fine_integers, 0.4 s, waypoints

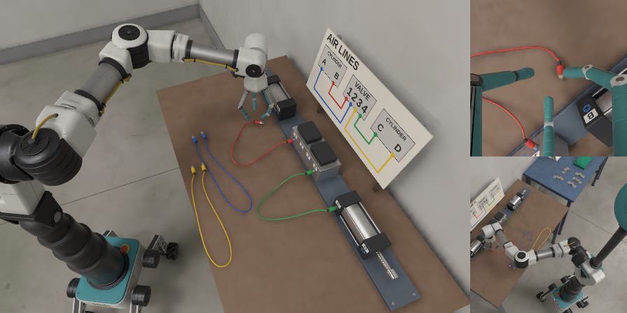R 505 -638 82, 0 0 -100, 63 -77 0, 49, tips 0 -31 200, 27 16 199, -27 16 200. Base. Camera -313 -689 968, 56 10 -82, 11 -99 -4
50460,-63832,8191,29562,10569,-20,4904,0,-3081,19954,2668,1581,19939,-2655,1588,19985,0,0,0

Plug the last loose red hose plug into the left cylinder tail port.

51325,-63238,6839,27121,15866,-31,4917,0,-3087,19950,2672,1596,19932,-2659,1603,19978,8,-10,0
